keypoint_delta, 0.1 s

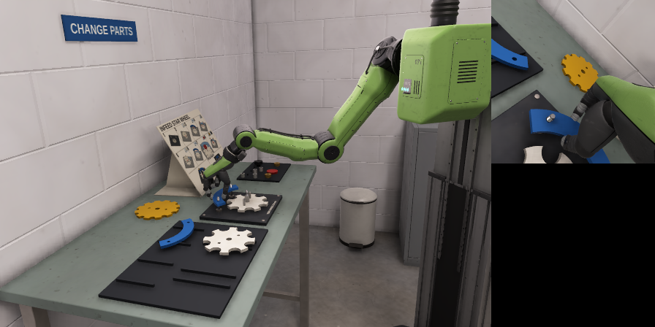R -117 462 1182, 3 100 5, -100 2 8, 13, tips 15 27 124, 15 65 125, 6 45 63, -10 43 56. Base. Camera 512, -1 29 96, 100 5 0

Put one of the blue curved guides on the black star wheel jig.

R500506499488501502514500500t503534486i507465483m500500500r500500500
